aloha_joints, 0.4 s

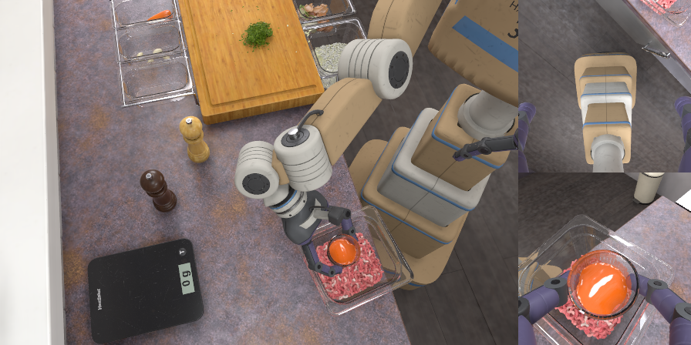R joints 72 -7 34 30 49 -109 -53, 549 -158 1058, 0 75 -66, 100 0 0, 43, tips 0 -31 146, 0 28 146. L joints 141 -14 -119 83 -51 54 -77, 347 -4 1189, 0 0 -100, 0 -100 0, 126, tips 0 75 146, 0 -74 147. Torso joints 600. Camera 757 -202 1763, -34 -21 -92, -53 85 0
[2.465, -0.244, -2.081, 1.447, -0.889, 0.935, -1.343, 1.00, 0.000, 0.075, 0.146, 0.000, -0.074, 0.147, 1.251, -0.121, 0.592, 0.532, 0.859, -1.895, -0.921, 0.34, 0.000, -0.031, 0.146, 0.000, 0.028, 0.146, 0.600]

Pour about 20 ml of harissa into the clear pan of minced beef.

[2.465, -0.244, -2.081, 1.447, -0.889, 0.935, -1.343, 1.00, 0.000, 0.075, 0.146, 0.000, -0.074, 0.147, 1.252, -0.121, 0.591, 0.532, 0.860, -1.896, -0.921, 0.23, 0.000, -0.014, 0.141, 0.000, 0.003, 0.138, 0.600]
